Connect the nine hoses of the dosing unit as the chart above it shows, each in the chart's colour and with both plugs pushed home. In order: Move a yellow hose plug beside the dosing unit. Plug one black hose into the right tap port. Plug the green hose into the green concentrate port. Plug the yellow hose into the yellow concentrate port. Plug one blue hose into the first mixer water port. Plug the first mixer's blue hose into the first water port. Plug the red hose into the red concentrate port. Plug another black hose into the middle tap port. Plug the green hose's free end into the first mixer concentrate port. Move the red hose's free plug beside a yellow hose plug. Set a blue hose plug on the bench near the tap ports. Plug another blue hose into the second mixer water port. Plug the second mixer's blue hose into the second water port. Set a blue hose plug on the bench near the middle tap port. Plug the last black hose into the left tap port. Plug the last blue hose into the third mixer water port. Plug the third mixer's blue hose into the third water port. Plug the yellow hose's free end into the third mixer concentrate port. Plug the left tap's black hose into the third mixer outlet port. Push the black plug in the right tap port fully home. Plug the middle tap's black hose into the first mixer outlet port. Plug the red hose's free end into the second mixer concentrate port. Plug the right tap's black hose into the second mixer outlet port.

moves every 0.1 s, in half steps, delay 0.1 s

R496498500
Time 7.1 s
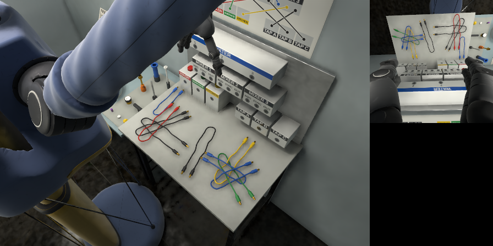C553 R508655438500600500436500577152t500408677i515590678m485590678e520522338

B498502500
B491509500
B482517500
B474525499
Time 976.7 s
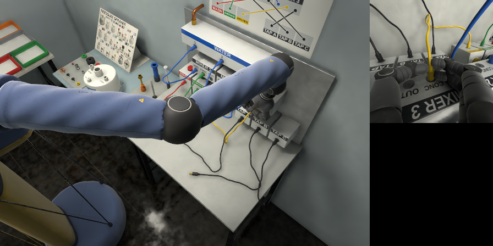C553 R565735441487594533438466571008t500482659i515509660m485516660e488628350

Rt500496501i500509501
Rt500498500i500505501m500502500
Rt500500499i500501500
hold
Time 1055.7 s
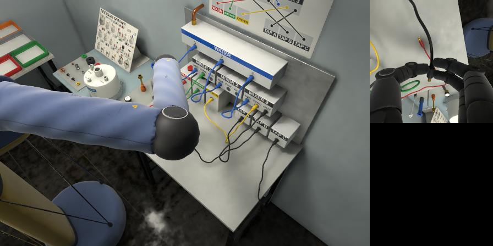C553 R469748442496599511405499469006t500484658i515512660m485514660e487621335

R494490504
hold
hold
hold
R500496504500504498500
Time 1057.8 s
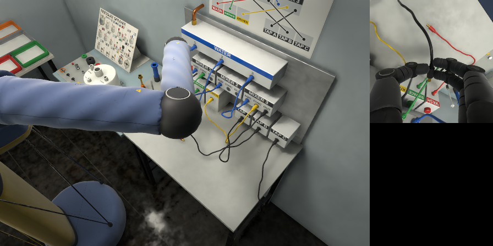C553 R484742461501599512402498519006t500484658i515512660m485514660e489620349

R520484520502520500500
R522482520502520502500
R522482522502520502500
R522482522500520500500e502494518
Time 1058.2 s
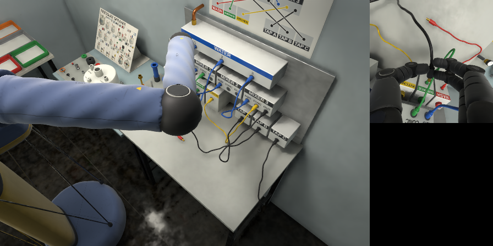C553 R490739465501599514406497534006t500484658i515512660m485514660e489620351

R520482522500520500500
R520480520502520500500
R520482518502520500500
R518484514502518500500
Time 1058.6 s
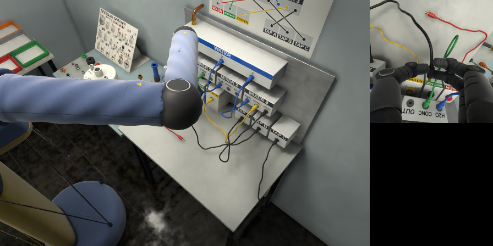C553 R495736469503599514412496547006t500484658i515512660m485514660e490619354

R514486512500514500500
R508488510500510500500
R504490508500508500500
R502494504
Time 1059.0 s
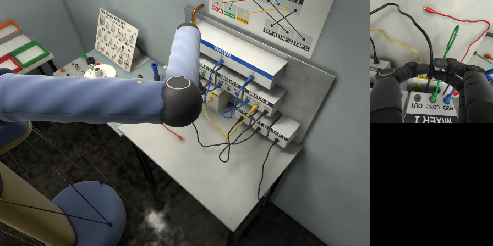C553 R498734472504599514417495556006t500484658i515512660m485514660e490619356

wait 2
R496496500500500500500
hold
R502496504
R506496506500502500500
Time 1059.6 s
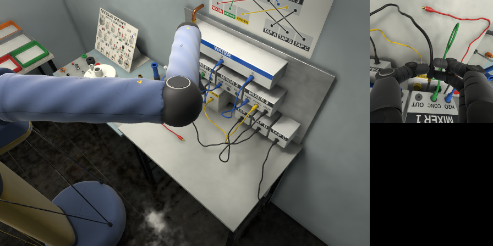C553 R499733472504599515418495557006t500484658i515512660m485514660e490619356

R508498506
R506498506500502502500
R506498506502502502500
R508498506502504500500
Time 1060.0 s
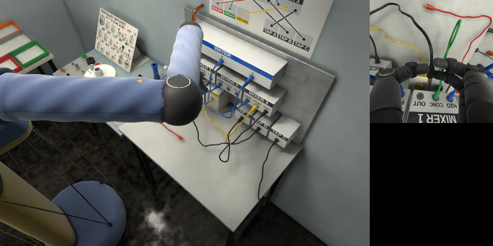C553 R501734473503599515419494558006t500484658i515512660m485514660e490619357

R508498506
R506496508500502500500
R506498508500502500500
R506498506500504500500
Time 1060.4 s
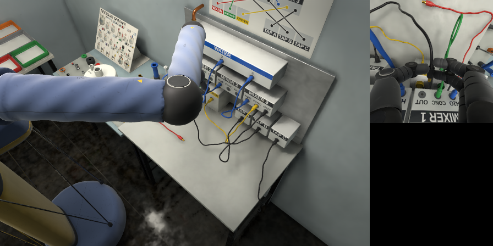C553 R503734475503599516420493559006t500484658i515512660m485514660e490619358

R508498506
R508496506500502500500e500498508
R506498506500502500500
R506498506502502500500
